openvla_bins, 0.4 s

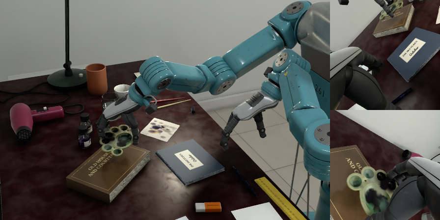R -125 80 1092, 1 86 50, -99 -7 14, 72, tips 15 3 125, 22 92 126, 4 89 126. L 208 75 1056, 1 87 50, 93 -19 32, 96, tips 15 12 123, 21 -106 124, 4 -106 125. Camera 698, 0 -87 -50

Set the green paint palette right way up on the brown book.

119 156 123 128 124 127 152 128 128 128 128 128 128 128 128 128 128 128 128 128 128 128 255 128 128 128 128 128 128 128 128 128
